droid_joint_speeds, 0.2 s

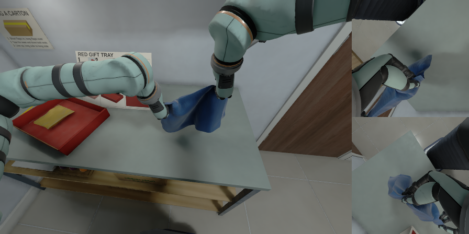R joints 148 43 -122 99 -77 69 37, 542 -66 1070, 80 7 -60, -58 -16 -80, 0, tips 12 32 106, 20 41 105, 6 41 107. L joints 92 63 -65 120 105 -86 -57, 517 111 998, 84 -2 -54, 50 44 75, 0, tips 13 -29 105, 16 -41 105, 4 -40 105. Torso joints 194. Base. Head 8 36. Camera 178 13 1313, 68 11 -73, 14 -99 -3

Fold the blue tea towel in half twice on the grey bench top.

[-0.05, 0.16, -0.02, 0.23, 0.01, -0.14, 0.30, 1.00, 0.000, 0.000, 0.000, 0.000, 0.000, 0.000, 0.000, 0.000, 0.000, 0.31, -0.04, -0.13, -0.22, 0.60, -0.50, -0.42, 1.00, 0.000, 0.000, 0.000, 0.000, 0.000, 0.000, 0.000, 0.000, 0.000, 0.000, 0.000, 0.000, 0.00, 0.00, 0.00]
